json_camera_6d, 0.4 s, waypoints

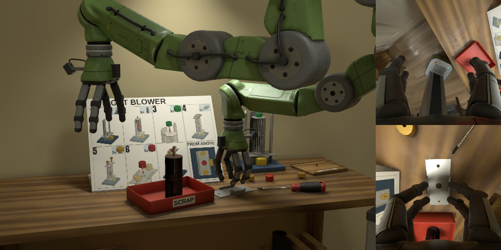R 133 160 1397, 0 98 18, 55 15 -82, 38, tips 18 -27 147, 18 27 146, -18 26 146, -18 -27 146. L -202 -9 1089, 0 98 18, 30 -17 94, 126, tips 18 74 147, 18 -74 147, -18 -74 147, -18 74 147. Base. Camera 1298, 0 -98 -18
{"right": {"position": [0.133, 0.160, 1.397], "rotation": [0.837, -0.099, 0.539, 0.548, 0.154, -0.822], "gripper": 0.038, "thumb": [0.018, -0.027, 0.147], "index": [0.018, 0.027, 0.146], "middle": [-0.018, 0.026, 0.146], "ring": [-0.018, -0.027, 0.146]}, "left": {"position": [-0.202, -0.009, 1.089], "rotation": [-0.955, -0.053, 0.292, 0.296, -0.170, 0.940], "gripper": 0.126, "thumb": [0.018, 0.074, 0.147], "index": [0.018, -0.074, 0.147], "middle": [-0.018, -0.074, 0.147], "ring": [-0.018, 0.074, 0.147]}, "base": [0.000, 0.000, 0.000]}

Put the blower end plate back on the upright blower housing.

{"right": {"position": [0.134, 0.188, 1.402], "rotation": [0.837, -0.091, 0.540, 0.548, 0.154, -0.822], "gripper": 0.070, "thumb": [0.018, -0.042, 0.147], "index": [0.018, 0.043, 0.146], "middle": [-0.018, 0.043, 0.146], "ring": [-0.018, -0.043, 0.147]}, "left": {"position": [-0.202, -0.009, 1.089], "rotation": [-0.955, -0.053, 0.292, 0.296, -0.170, 0.940], "gripper": 0.126, "thumb": [0.018, 0.074, 0.147], "index": [0.018, -0.074, 0.147], "middle": [-0.018, -0.074, 0.147], "ring": [-0.018, 0.074, 0.147]}, "base": [0.000, 0.000, 0.000]}
